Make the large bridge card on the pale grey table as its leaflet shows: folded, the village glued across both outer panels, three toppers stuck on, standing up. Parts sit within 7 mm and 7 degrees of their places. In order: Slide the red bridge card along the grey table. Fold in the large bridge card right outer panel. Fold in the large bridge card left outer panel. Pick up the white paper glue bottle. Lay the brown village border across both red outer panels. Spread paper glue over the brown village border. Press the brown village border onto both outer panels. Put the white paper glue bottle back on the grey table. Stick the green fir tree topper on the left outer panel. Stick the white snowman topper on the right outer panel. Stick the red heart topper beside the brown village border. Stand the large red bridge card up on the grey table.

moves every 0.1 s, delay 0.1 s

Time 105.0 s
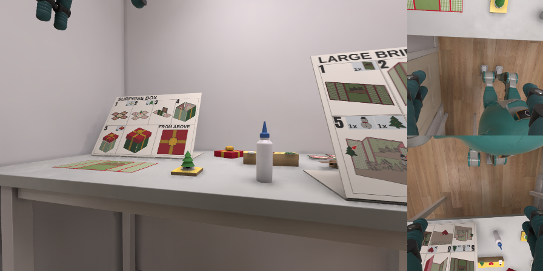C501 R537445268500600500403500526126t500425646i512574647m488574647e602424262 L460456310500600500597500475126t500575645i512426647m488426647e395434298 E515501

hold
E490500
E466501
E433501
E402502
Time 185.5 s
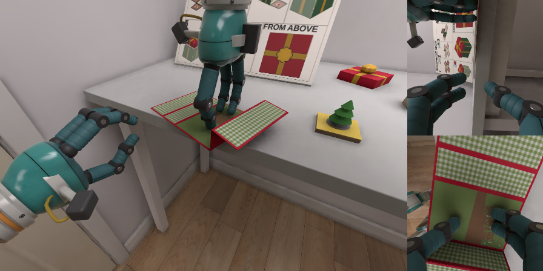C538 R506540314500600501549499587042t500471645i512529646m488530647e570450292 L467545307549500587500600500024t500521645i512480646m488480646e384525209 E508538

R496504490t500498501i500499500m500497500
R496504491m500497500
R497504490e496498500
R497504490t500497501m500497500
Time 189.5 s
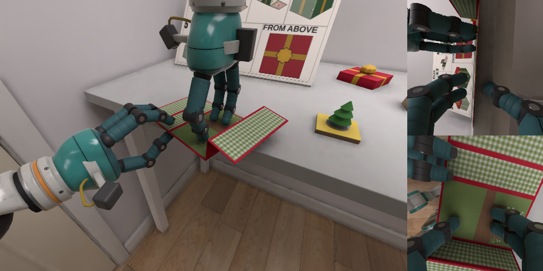C538 R503541307500600501549499587041t500470646i512528647m488528647e568448292 L482545309572500569500600500018t500518645i512483646m488483646e381523229 E508538

Lt500497500i500504500
Lt500497500i500504500m500505500
Lt500497500i500504500m500505500
Lt500497500i500504500m500505500
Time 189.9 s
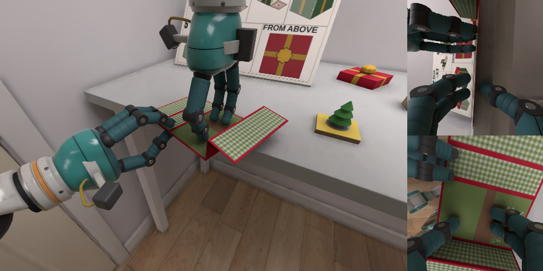C538 R503541307500600501549499587041t500470646i512528647m488528647e568448292 L482545309572500569500600500010t500515645i512487646m488487646e381523229 E508538

Rt500499500 Lt500497500i500504500m500505500
Rt500499500i500499499 Lt500497501i500504500m500505500
Rt500499500 Lt500497501i500504500m500505500
Rt500501500 Lt500496500i500504500m500501500
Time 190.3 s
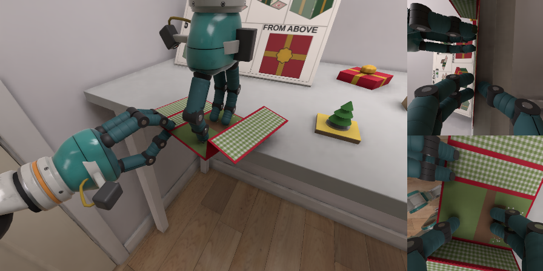C538 R503541307500600501549499587041t500470646i512528647m488528647e568448292 L482545309572500569500600500003t500512645i512491646m488492647e381523229 E508538

Rt500500501 Lt500495500i500504500
Rt500500501i500501500 Lt500499499i500501500m500502499
Lt500495498i500504498m500507498
Rt500499500i500501501 Lt500491495i500508496m500511496
Lt500489494i500509495m500511495
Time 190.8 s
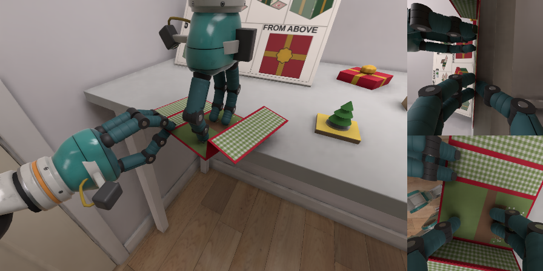C538 R503541307500600500549500587040t500471646i512528646m488529647e568448292 L482545309572500569500600500000t500508645i512493647m488494647e381523229 E508538

Lt500488495i500510496m500511495
Lt500489495i500509496
Rm500502501
Lm500511495
hold
R501503500
R501501500
R501498500
R500497501m500502500
R500496502m500501500
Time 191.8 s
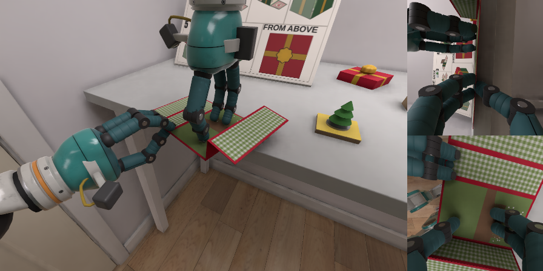C538 R503540307500600500549500587042t500471646i512528647m488530647e568448292 L482545309572500569500600500000t500507645i512494646m488494647e381523229 E508538

R500497502m500499500
R501499503m500498500 L500500500500499500500
R501500503 L501500500500498500500
R501500504 L501500499500497500500
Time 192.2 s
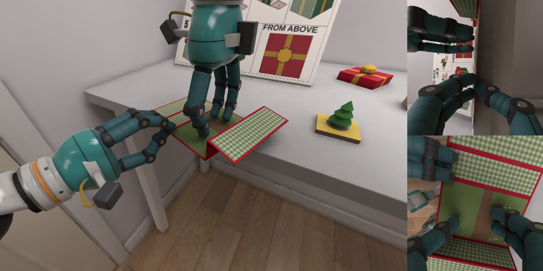C538 R503539308500600500549500587041t500471646i512528647m488529647e569448292 L482545309571500570500600500000t500507645i512494646m488494647e381524228 E508538

R502500504 L500500499500496500500e511513480
R502500504 L500501499499495500500
R502500505 L500501498500494500500
R502499506 L500500498500494500500
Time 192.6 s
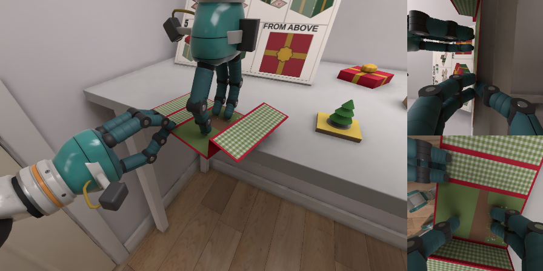C538 R504538310500600500549500587041t500471646i512528647m488528647e569448292 L482544309566500575500600500000t500507645i512494646m488494647e387529218 E508538

R503501506 L499500499500494500500
R503501507 L499501499500495500500
R503500507 L500501498500495500500
R503500506 L500501498500494500500
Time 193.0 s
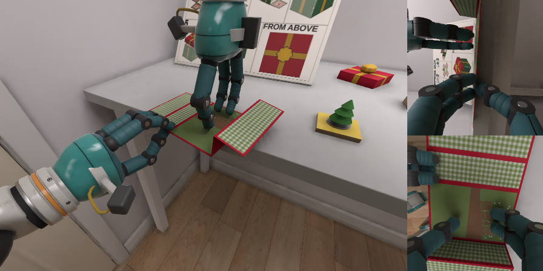C538 R505538313500600500549500587041t500471646i512528647m488528647e570449292 L482544308560500580500600500000t500507645i512494646m488494647e394533210 E508538

R503501505 L499500499500494500500
R502501504 L499501499500494500500
L500501499500495500500
L501500499499496500500
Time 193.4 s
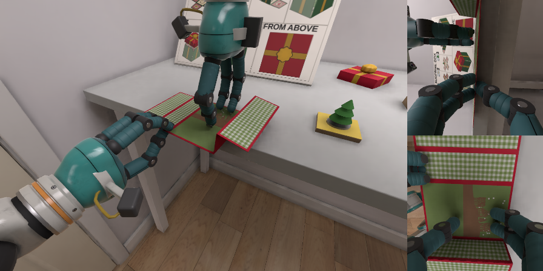C538 R506539315500600500549500587041t500471646i512528647m488528647e570449292 L482544308553500585500600500000t500507645i512494646m488494647e399535206 E508538

L500500499499496500500
L500500499500497500500
hold
hold
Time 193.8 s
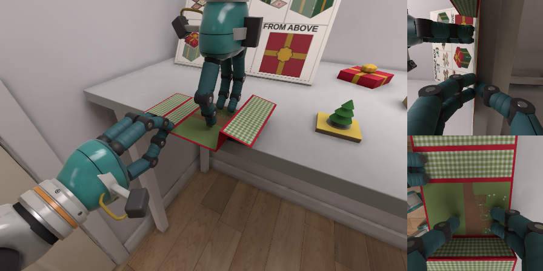C538 R506539315500600500549500587041t500471646i512528647m488528647e570449292 L482544308549500587500600500000t500507645i512494646m488494647e401535204 E508538

hold
R500501500
R501502500
R501503500
R500504500
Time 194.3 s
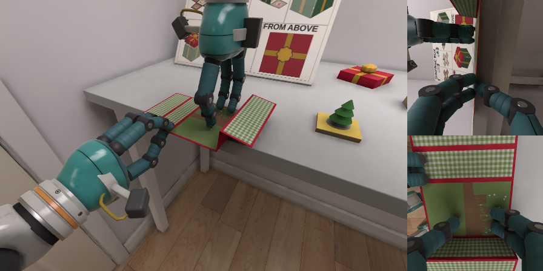C538 R506539315500600500549500587041t500471646i512528647m488528647e570449292 L482544308550500587500600500000t500507645i512494646m488494647e401535204 E508538

R500505501
R501505501
R501505500
Ri500501500
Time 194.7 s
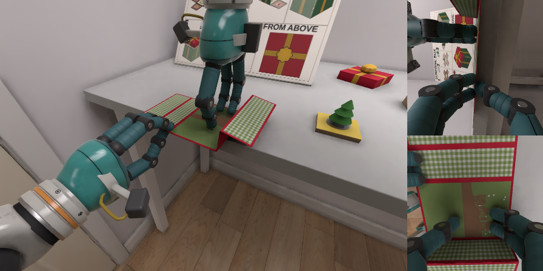C538 R506540315500600500549500587040t500471645i512528646m488528646e570450292 L482544308550500587500600500000t500507645i512494646m488494647e401535204 E508538

Rt500501500m500501500
hold
R500505500
hold
Lt500492496i500507497m500509496
L499500501t500497499i500502499m500503499
Ri500501501 L497500501t500501500i500499500m500499500
L495500503t500502500i500498500m500498500
L493500504t500503500i500497500m500497500
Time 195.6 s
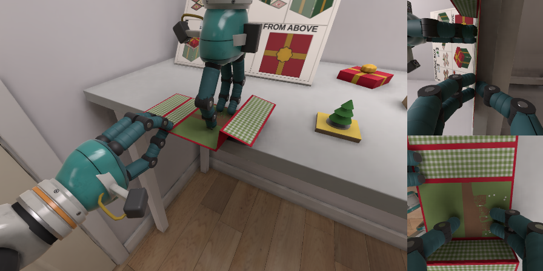C538 R506540315500600500549500587040t500471645i512528646m488528646e570450292 L481544308550500587500600500000t500509645i512493646m488493647e400535204 E508538

Rm500501501 L492500505t500504500i500496500m500496500
L492501505t500508500i500492500m500492500
Ri500502501 L492501505t500506500
L492500505
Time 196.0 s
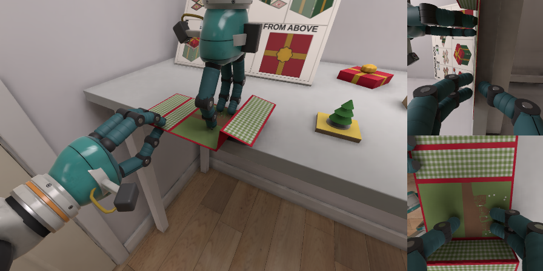C538 R506540315500600500549500587040t500471645i512528646m488528646e570450292 L477544310550500587500600500012t500515645i512486646m488487647e398534205 E508538

L492500505
L492500506
L492501506
L492501505
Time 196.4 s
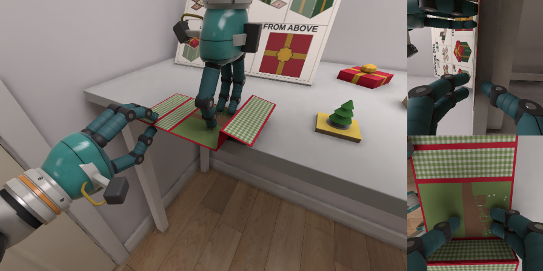C538 R506540315500600500549500587040t500471645i512528647m488528646e570450292 L474544312550500587500600500015t500517645i512484646m488484647e396533206 E508538

L493501504
L494500504
L495500504
L497500503
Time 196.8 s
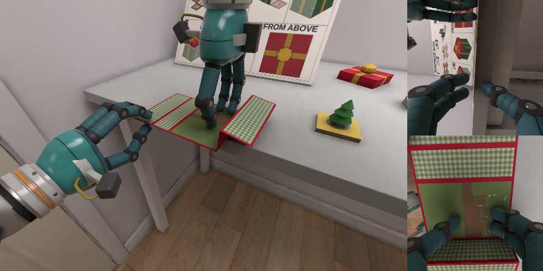C538 R506540315500600500549500587040t500471645i512528647m488528646e570450292 L471545314550500587500600500015t500517645i512484646m488484647e394532207 E508538

hold
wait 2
Lt500496500i500504500m500506499
hold
Ri500503501 Lt500496500i500504500
